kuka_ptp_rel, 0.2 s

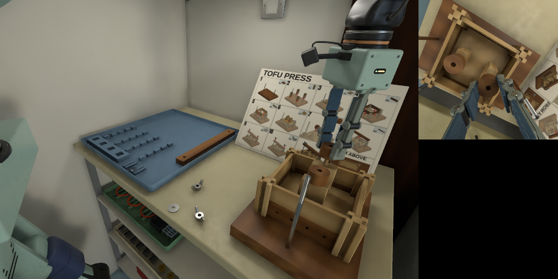R joints 7 52 -19 62 16 69 -1, 640 -185 181, 0 0 -100, 41 91 0, 35. Torso joints 406. Base. Camera 232 -384 382, 45 77 -46, 87 -49 2

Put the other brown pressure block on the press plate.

PTP_REL {A1 0.33, A2 -0.03, A3 0.29, A4 0.73, A5 0.33, A6 -0.75, A7 -0.47}
GRIP(22.1)
